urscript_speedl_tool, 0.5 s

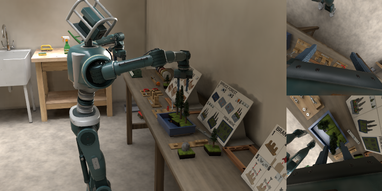R 243 616 1854, 0 100 0, 99 0 -12, 39. L -166 563 2195, 0 100 0, -54 0 84, 110. Base. Camera 877, 0 34 94, 100 0 0

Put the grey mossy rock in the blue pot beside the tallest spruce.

speedl(in_tool([-0.112, 0.009, 0.027, 0.01, 0.13, -0.10]), a=5) # right
rq_move(111) # right
speedl(in_tool([0.000, 0.000, 0.000, 0.00, 0.00, 0.00]), a=5) # left
rq_move(0) # left
set_base([0.000, 0.000, 0.000])
